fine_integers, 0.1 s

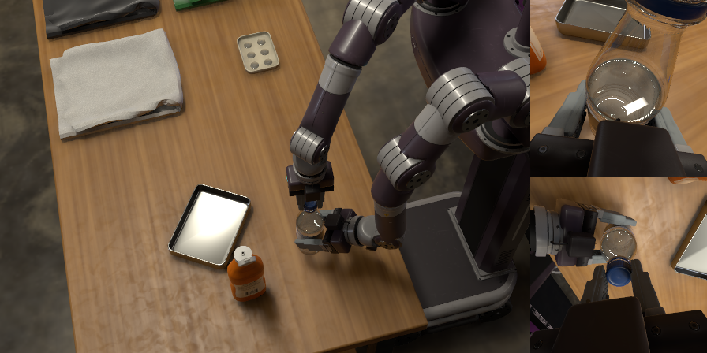R 455 130 206, 0 0 -100, 99 -13 0, 31. L 461 126 69, 71 -50 -50, -57 -82 0, 67. Camera 689 950 1668, -9 -53 -85, -97 25 -5
45523,12965,20610,23613,20714,23,3080,46132,12578,6895,23735,-7468,13670,6737

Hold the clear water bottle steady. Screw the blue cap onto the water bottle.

45574,13010,20605,24962,19060,-19,2708,46156,12583,6891,23746,-7445,13656,6358
